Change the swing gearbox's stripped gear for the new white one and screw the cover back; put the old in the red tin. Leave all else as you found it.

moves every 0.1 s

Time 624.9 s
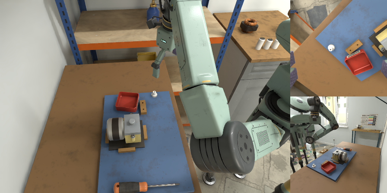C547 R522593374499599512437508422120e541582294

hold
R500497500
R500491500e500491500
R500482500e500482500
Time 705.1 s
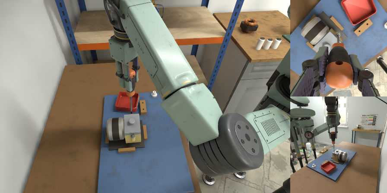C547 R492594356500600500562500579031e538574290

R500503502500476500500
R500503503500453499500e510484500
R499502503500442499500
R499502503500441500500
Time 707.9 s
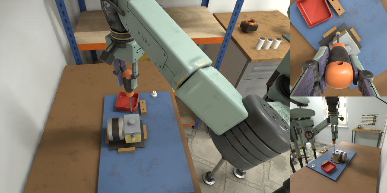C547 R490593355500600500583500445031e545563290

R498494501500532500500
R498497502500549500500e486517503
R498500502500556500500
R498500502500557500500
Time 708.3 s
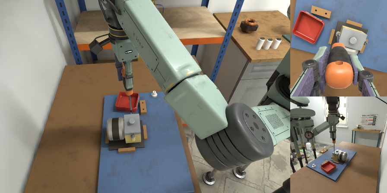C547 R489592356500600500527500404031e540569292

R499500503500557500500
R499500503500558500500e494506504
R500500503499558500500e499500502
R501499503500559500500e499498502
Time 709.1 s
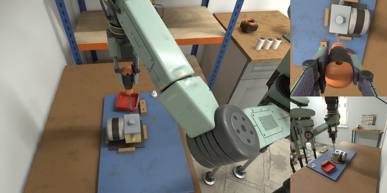C547 R490592358500600500401500488031e537572293

R503500501500556500500e501500499
R503500500500558500500e501500499
R503500499500559499500e501500498
R503500499500558499500e501500499
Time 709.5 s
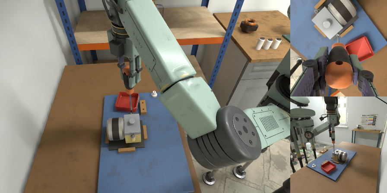C547 R491592358500600500427500568031e538572293

R502500499500558500500e501500498
R502500498500558500500e501500498
R502499498500558500500e501500498
R501500497500558500500e502500498
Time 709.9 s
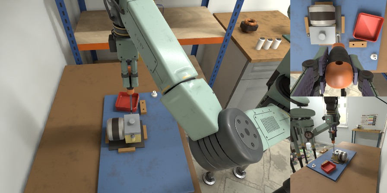C547 R492592358500600500504500600031e538572292

R500500497500559500500e502499498
R500500497500554500500e501500498
R500503498500534500500
R500506499500513500500
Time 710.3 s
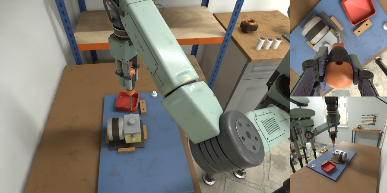C547 R492593357500600500562500578031e538573291

R500506500
R500504501500496500500
R500503502500476500500e506491499
R500503502500458499500
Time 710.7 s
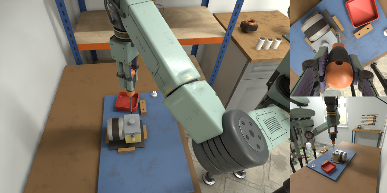C547 R492594357500600500543500590031e539572291

R500502502500467500500
R500502501500486500500
hold
hold
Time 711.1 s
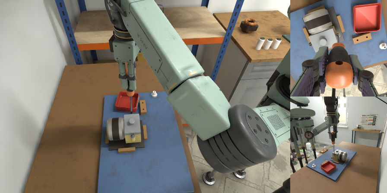C547 R492594357500600500524501597031e541569291

R499502501500475499500
R499502502500451500500
R499502503500441500500
R498502502500439500500e505491502
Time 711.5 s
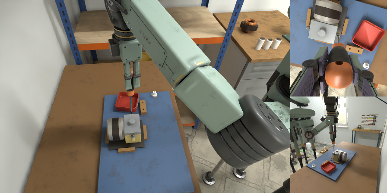C547 R492594358500600500456500590031e544564291

R497502502500441500500e500498502
R497502501500441500500e499500502
R497502501500439500500e497503501
R497502500500439500500e498502500
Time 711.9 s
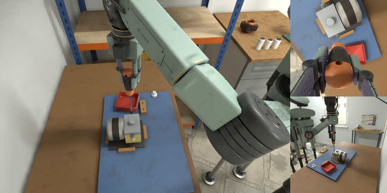C547 R491594359500600499403500525031e544563292

R497502499500439500500e499501500
R497502498500439500500e500502499
R497502498500440500500e501500499
R498502498500440500500e500502499
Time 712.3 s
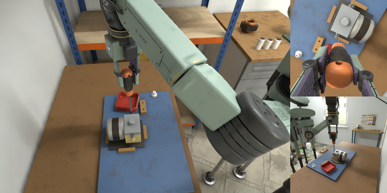C547 R489594358500600500419500441031e543563293

R499502497500440500500e502500498
R499502497500439500500e502501497
R500502497500440500500e501501497
R501502498500440500500e502500498
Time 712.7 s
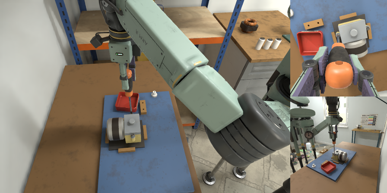C547 R489594357500600500495500400031e544563292

R501502498500440500500e501501497
R502502498500439500500e503499497
R502502498500439500500e501501497
R502502499500441499500e500504497
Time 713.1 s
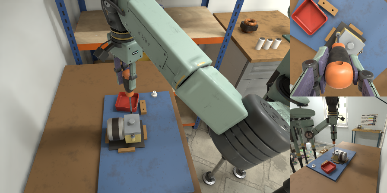C547 R490594356499600500575500433031e545563291

R502502499500439499500e501500498
R503502500500441500500e501501498
R503502501500439500500e504496499
R502502502500444499500
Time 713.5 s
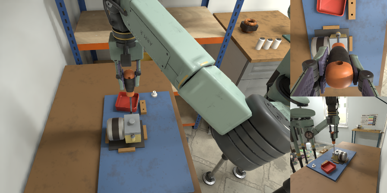C547 R491594356500600500599500515031e546562290

R501502501500465499500
R501502500500487500500
hold
R500502500
